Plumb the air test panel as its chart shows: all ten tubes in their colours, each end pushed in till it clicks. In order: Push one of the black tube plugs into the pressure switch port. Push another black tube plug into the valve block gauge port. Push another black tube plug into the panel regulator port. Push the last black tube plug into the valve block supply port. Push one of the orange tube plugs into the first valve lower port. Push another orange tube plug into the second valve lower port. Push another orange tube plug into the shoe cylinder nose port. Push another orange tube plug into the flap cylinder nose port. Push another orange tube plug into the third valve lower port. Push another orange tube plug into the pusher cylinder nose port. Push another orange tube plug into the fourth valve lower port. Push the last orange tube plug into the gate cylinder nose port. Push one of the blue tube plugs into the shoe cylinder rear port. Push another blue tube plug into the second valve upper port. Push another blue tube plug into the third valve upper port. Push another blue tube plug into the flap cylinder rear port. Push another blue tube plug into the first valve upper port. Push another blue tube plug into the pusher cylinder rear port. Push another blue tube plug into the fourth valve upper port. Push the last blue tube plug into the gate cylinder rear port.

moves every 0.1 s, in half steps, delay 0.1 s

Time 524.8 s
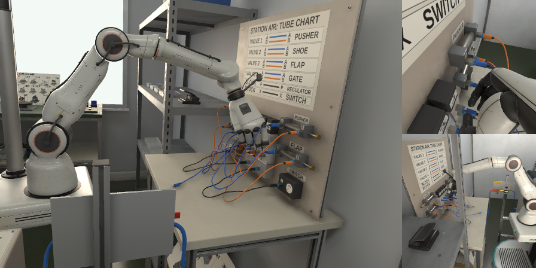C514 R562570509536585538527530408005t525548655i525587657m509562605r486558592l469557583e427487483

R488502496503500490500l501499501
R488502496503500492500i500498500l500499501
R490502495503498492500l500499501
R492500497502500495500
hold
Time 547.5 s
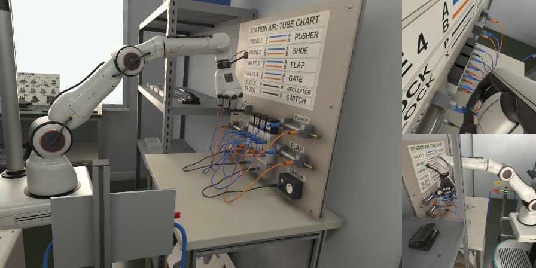C514 R541548558512590542523539411000t524553655i526578657m509564589r485562579l469560572e436501503

R502498499
hold
Rt502511494i502490494r500499500
Rt502513493i502488493
Rt502516492i503485492
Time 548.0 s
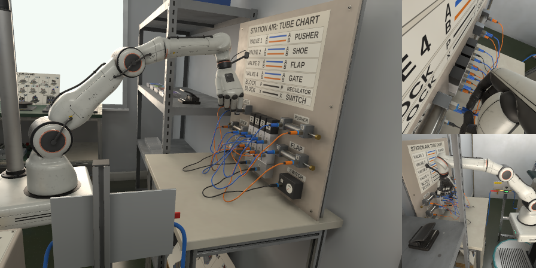C514 R541548558512590542523539411000t524553655i526578657m509564589r485561579l469560572e437501503

R502498499t503517491i504484490
R505498502t503519490i504482489
R508498503
R508498503r500501500
R508498503
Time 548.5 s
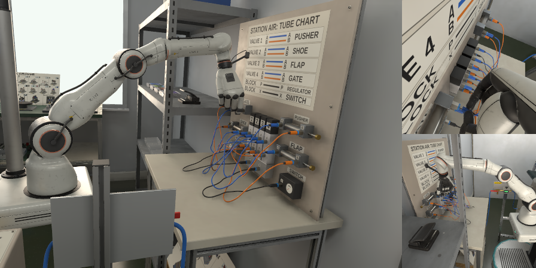C514 R542548559512590542523539411000t524553654i526578657m509564589r486561579l469560572e438503505

R510498505
R512498504
R512498504
R513498506
R510498505
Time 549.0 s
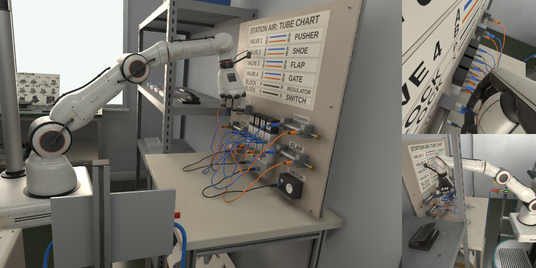C514 R544548559512590542523539411000t522554654i526578657m509564589r486562579l469560572e442508506

hold
hold
hold
R503500501
R499500498
